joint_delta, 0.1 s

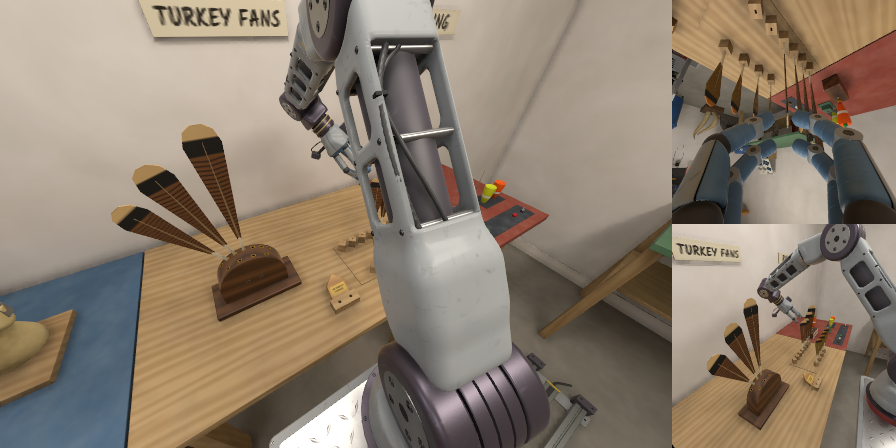R joints 9 34 87 -37 87 43, 765 -232 278, -45 -54 -71, 76 -64 0, 19, tips 19 -18 146, 18 17 146, -18 17 146, -18 -17 146. Torso joints 430. Base. Camera 276 147 590, 65 -38 -65, -51 -86 0

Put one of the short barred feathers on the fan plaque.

R517506524490471507482t500505498i500492497m500493497r500508497
